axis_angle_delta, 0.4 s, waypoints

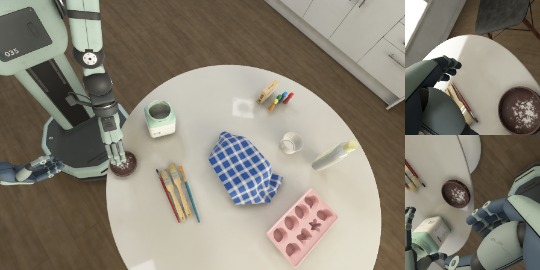R 465 -103 206, 8 100 -1, 0 -1 -100, 49, tips 13 9 105, 18 70 106, 3 70 105, -10 70 102. L 477 49 146, 0 0 -100, -93 37 0, 81, tips 13 31 89, 18 -110 90, 3 -111 91, -10 -111 88. Camera 816 17 833, -26 36 -90, 63 77 12

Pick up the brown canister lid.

right position: -0.1 0.1 -0.1; rotation: 0.52 0.71 -0.48 0.9; gripper: 4.9; thumb: 0.0 -0.1 0.0; index: 0.0 0.0 0.0; middle: 0.0 0.0 0.0; ring: 0.0 0.0 0.0
left position: 0.2 0.0 -7.3; rotation: -0.01 0.40 -0.92 0.5; thumb: 0.0 0.0 0.0; index: 0.0 0.0 0.0; middle: 0.0 0.1 0.0; ring: 0.0 0.0 0.0
